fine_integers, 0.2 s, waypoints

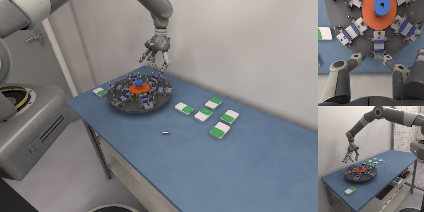R 720 -208 145, -7 8 -99, 59 81 2, 27, tips 0 -26 176, 30 124 157, 0 25 178, -30 123 159. Base. Camera -147 -376 556, 78 16 -61, 17 -98 -5
72048,-20832,14533,-9483,-29010,-813,2726,0,-2599,17596,3034,12435,15723,0,2457,17794,-3034,12280,15876,0,0,0

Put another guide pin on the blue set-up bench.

75899,-19916,13881,-8648,-29946,-227,2772,0,-2687,17559,3034,12363,15756,0,2391,17766,-3034,12526,15636,0,-1,0
